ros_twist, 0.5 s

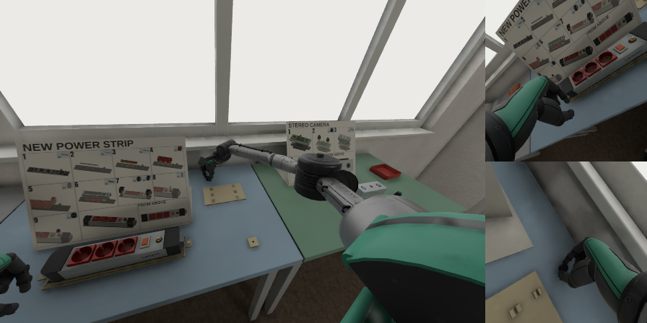R 697 -287 17, 0 1 -100, 97 23 0, 6, tips 15 32 124, 15 63 125, 7 44 66, -9 40 59, -21 40 53. L 451 199 102, 0 0 -100, -96 29 0, 6, tips 15 -31 125, 16 -62 126, 6 -43 74, -10 -40 66, -21 -39 60. Base. Camera 144 -52 509, 66 -51 -55, -57 -82 9

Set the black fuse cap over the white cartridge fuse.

right_twist: {linear: {x: -0.169, y: 0.031, z: 0.079}, angular: {x: 0.00, y: 0.00, z: 0.00}}
right_gripper: {position: 0.000}
right_thumb: {thumb_x: 0.001, thumb_y: 0.006, thumb_z: -0.002}
right_index: {index_x: 0.001, index_y: -0.006, index_z: 0.000}
right_middle: {middle_x: 0.000, middle_y: 0.002, middle_z: -0.001}
right_ring: {ring_x: -0.001, ring_y: 0.003, ring_z: -0.003}
right_little: {little_x: 0.000, little_y: 0.000, little_z: 0.000}
left_twist: {linear: {x: 0.000, y: 0.000, z: 0.000}, angular: {x: 0.00, y: 0.00, z: 0.00}}
left_gripper: {position: 0.006}
left_thumb: {thumb_x: 0.000, thumb_y: 0.000, thumb_z: 0.000}
left_index: {index_x: 0.000, index_y: 0.000, index_z: 0.000}
left_middle: {middle_x: 0.000, middle_y: 0.000, middle_z: 0.000}
left_ring: {ring_x: 0.000, ring_y: 0.000, ring_z: 0.000}
left_little: {little_x: 0.000, little_y: 0.000, little_z: 0.000}
cmd_vel: {linear: {x: 0.000, y: 0.000}, angular: {z: 0.000}}
